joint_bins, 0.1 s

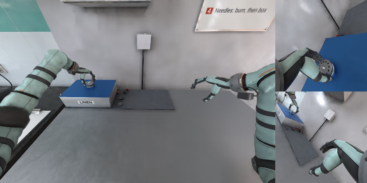R joints 46 44 17 117 107 -120 51, 514 -269 188, 20 26 -94, 86 41 30, 62, tips 13 2 105, 18 77 105, 3 77 105. L joints 76 54 -26 58 102 -94 11, 681 328 136, 0 0 -100, -87 49 0, 47, tips 13 -6 105, 18 -66 105, 3 -66 105. Torso joints 203. Base. Head 1 27. Camera 179 2 447, 79 2 -61, 2 -100 0

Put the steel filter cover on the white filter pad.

128 128 128 128 128 128 128 196 128 128 128 128 128 128 128 128 128 127 128 128 129 128 129 128 103 128 128 128 128 128 128 128 128 128 128 128 128 128 128 128
